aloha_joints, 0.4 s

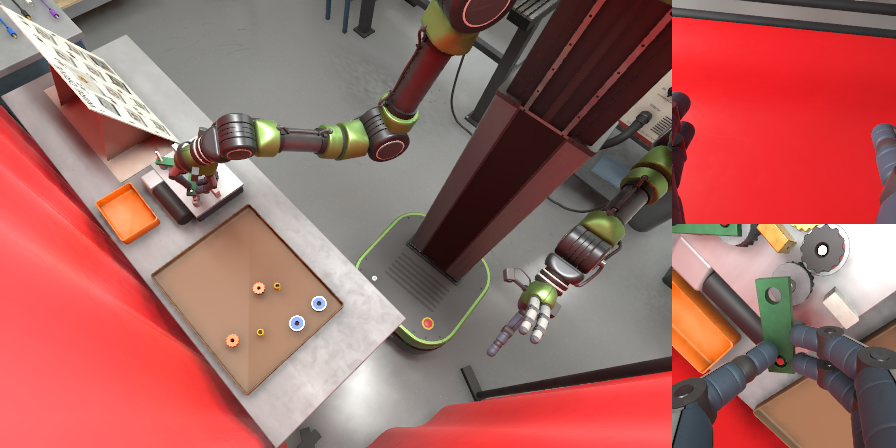R joints 31 7 105 -15 -58 -165, 523 -532 970, 17 -22 -96, -68 68 -28, 9, tips 0 -13 144, 12 12 146, -12 12 145. L joints -7 -55 140 -11 -32 14, 359 215 1069, 100 0 7, 7 0 -100, 126, tips 0 75 145, 12 -74 147, -12 -74 147. Torso joints 694. Base. Camera 721 22 1857, -36 -24 -90, -67 74 7
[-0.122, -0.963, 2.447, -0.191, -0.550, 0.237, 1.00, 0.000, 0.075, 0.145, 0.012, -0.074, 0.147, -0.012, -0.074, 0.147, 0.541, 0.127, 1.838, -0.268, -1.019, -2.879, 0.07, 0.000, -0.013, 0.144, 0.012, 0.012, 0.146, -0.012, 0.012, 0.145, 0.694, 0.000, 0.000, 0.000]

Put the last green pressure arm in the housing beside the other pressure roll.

[-0.121, -0.964, 2.446, -0.190, -0.550, 0.236, 1.00, 0.000, 0.075, 0.145, 0.012, -0.074, 0.147, -0.012, -0.074, 0.147, 0.540, 0.110, 1.774, -0.284, -0.943, -2.851, 0.00, 0.000, 0.005, 0.134, 0.012, 0.002, 0.142, -0.012, 0.001, 0.142, 0.694, 0.000, 0.000, 0.000]
